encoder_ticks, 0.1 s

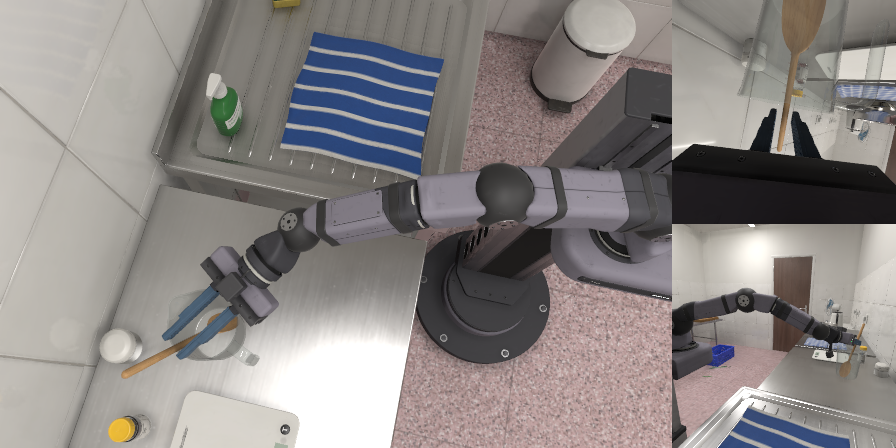R joints 74 65 52 98 35 -116, 422 -706 1037, 76 -58 -30, 59 80 -5, 28. Torso joints 818. Camera 443 -439 1920, -30 -7 -95, -22 98 0
2891,2786,2643,3164,2448,731,28,818

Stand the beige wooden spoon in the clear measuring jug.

2892,2784,2647,3166,2448,728,28,818
